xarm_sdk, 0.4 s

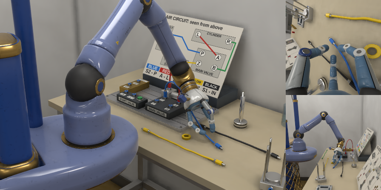R 490 -32 48, 1 -75 -66, -2 66 -75, 26, tips 0 -22 146, 18 11 146, -18 10 147. Base. Camera -334 -1049 731, 44 80 -40, 87 -49 0
arm.set_servo_cartesian([489.8, -32.0, 48.0, -131.4, -0.2, -178.8])
arm.set_gripper_position(157)
arm.move_thumb(0.0, -21.6, 146.2)
arm.move_index(18.1, 10.6, 146.3)
arm.move_middle(-18.1, 10.3, 146.6)
base.move(0.0, 0.0, 0.0)

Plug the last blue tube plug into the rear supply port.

arm.set_servo_cartesian([491.5, -60.6, 38.2, -130.6, 0.0, -179.3])
arm.set_gripper_position(158)
arm.move_thumb(0.0, -21.1, 145.9)
arm.move_index(18.0, 10.4, 146.5)
arm.move_middle(-18.1, 10.2, 146.6)
